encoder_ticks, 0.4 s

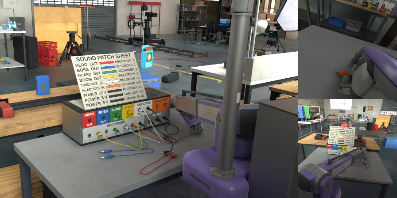R joints 19 78 323 -31 -108 167, 682 -351 13, 0 -39 -92, -100 0 1, 8, tips 17 28 104, 18 67 105, 6 37 87, -9 32 79, -18 32 70. Torso joints 654. Base. Camera -733 906 751, 81 -51 -28, -52 -85 4
2266,2939,323,1690,820,3944,8,17,28,104,18,67,105,6,37,87,-9,32,79,-18,32,70,654,0,0,2048

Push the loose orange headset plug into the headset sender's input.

2263,2933,315,1680,844,3920,8,17,28,104,17,68,105,6,36,87,-8,31,78,-18,32,70,654,0,0,2048
